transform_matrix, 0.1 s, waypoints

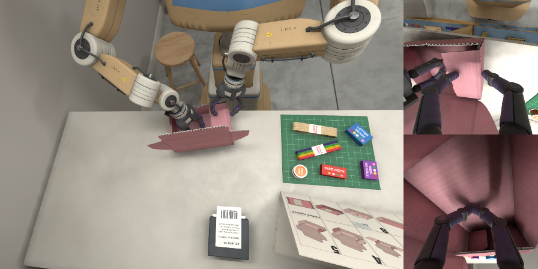R 380 -119 818, 11 33 -94, -95 30 0, 0, tips 0 -3 144, 0 6 145. L 330 -25 882, 25 -21 -94, -12 96 -25, 45, tips 0 30 146, 0 -31 147. Base. Camera 659 20 1573, -33 -16 -93, -8 99 -15
right matrix: -0.282 -0.953 0.107 0.380 -0.895 0.302 0.328 -0.119 -0.346 -0.004 -0.938 0.818; gripper: 0.000; thumb: 0.000 -0.003 0.144; index: 0.000 0.006 0.145
left matrix: -0.961 -0.120 0.249 0.330 -0.176 0.961 -0.213 -0.025 -0.213 -0.248 -0.945 0.882; gripper: 0.045; thumb: 0.000 0.030 0.146; index: 0.000 -0.031 0.147
base: 0.000 0.000 0.000

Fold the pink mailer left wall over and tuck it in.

right matrix: -0.283 -0.954 0.102 0.379 -0.897 0.301 0.322 -0.118 -0.338 0.000 -0.941 0.813; thumb: 0.000 0.026 0.125; index: 0.000 -0.035 0.113
left matrix: -0.948 -0.128 0.292 0.330 -0.176 0.974 -0.145 -0.025 -0.266 -0.189 -0.945 0.867; gripper: 0.044; index: 0.000 -0.029 0.147
